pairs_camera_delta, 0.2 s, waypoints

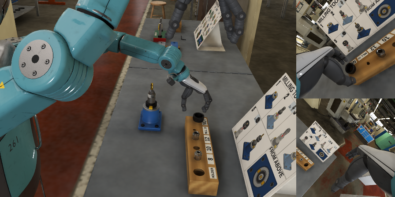R 99 -121 570, -3 88 47, 100 2 3, 96, tips 15 -12 123, 21 106 124, 4 106 125. L 177 37 1161, -3 88 48, -100 -2 -3, 60, tips 15 -9 124, 21 -84 126, 4 -84 125. Base. Camera 691, 3 -88 -48

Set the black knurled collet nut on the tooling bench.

R: position x=+0 y=+0 z=+0 | L: position x=+1 y=+2 z=+1 rotation rx=+2.2 ry=-0.1 rz=+0.3 grip=+1 thumb thumb_x=+0 thumb_y=+0 thumb_z=+0 index index_x=+0 index_y=+0 index_z=+0 middle middle_x=+0 middle_y=+1 middle_z=+0
